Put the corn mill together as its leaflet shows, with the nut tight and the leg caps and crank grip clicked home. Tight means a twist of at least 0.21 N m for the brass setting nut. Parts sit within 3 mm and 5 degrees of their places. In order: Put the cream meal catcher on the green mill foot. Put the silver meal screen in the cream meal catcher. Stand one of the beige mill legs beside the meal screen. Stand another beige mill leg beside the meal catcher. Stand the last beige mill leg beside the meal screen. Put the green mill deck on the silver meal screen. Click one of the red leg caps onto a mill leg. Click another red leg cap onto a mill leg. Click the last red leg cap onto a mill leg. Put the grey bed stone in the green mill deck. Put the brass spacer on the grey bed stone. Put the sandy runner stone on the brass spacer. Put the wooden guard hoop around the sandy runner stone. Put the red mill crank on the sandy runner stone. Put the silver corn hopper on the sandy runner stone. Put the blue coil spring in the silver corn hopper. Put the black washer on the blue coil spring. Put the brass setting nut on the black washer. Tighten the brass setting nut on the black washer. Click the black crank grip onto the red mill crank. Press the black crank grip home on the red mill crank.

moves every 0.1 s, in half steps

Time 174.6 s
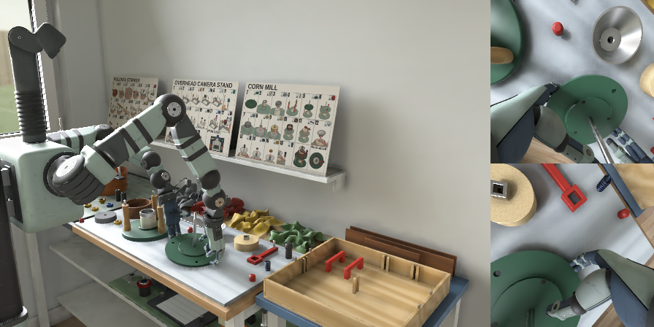C515 R468655560451571550550570449070t512498604i520580605m505580605r492534555e446539539 L449647582563539433527408471081t512526592i518390590m503391592r490392591e369574631

hold
Lr500502501
Rm500497500
hold
hold
hold
hold
hold
hold
hold
Ri500498501m500498500
hold
hold
hold
hold
Ri500497500
Rm500497501
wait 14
Rm501497500
hold
hold
hold
Rm500497500
hold
hold
hold
hold
hold
hold
hold
Ri499497501m500497501
hold
hold
hold
hold
Ri500497500
hold
hold
hold
hold
Rm500497500
hold
hold
hold
hold
hold
hold
hold
hold
hold
Ri500497500
Rm500498500
hold
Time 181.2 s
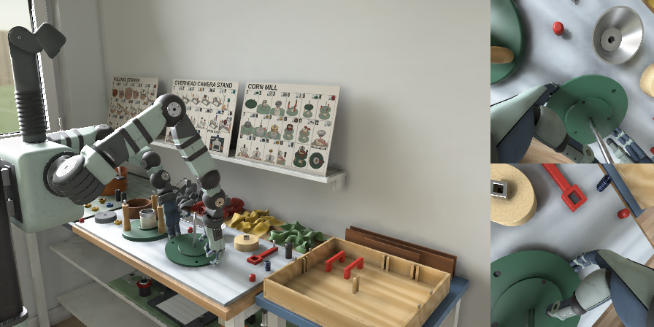C515 R468655560451571550550570449070t512498604i520581605m505581605r492534555e446539539 L449647582563539433527408472081t512526592i518390590m503391592r490393591e369574631

hold
hold
Ri500497501
hold
hold
hold
hold
Rm501497501
hold
hold
hold
Rm500497500
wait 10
Rm500497500
hold
Ri499497500 L500494498497500496500
L500492498
L498490498495500495500
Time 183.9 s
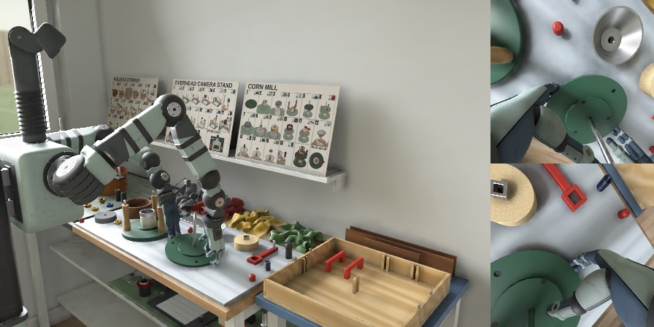C515 R468655560451571550550570449070t512498604i520581605m505581605r492534555e446539539 L449647583563538432526407473081t512526592i518390590m503391592r490393591e368575632

Rm500497501 L498490498493500493500
Ri500497501 L498490500493500493500t500500501i499505503m500501501
L498490500495500493500t500499501
R494496503500498500500 L498490498495500495500
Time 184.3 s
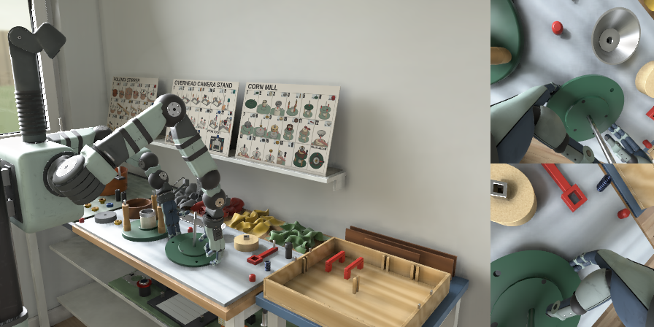C515 R468655560451571550550570449070t512498604i520581605m505581606r492534555e446539539 L448646583565532431522405476081t512526593i518392590m503392593r490393591e366576634

R496494501498496498500 L497492496495502495500t500499501
R500490500497494496500
R502488500495494495500m500497500 L500492498500500498500
R505490495495494493500i500499500
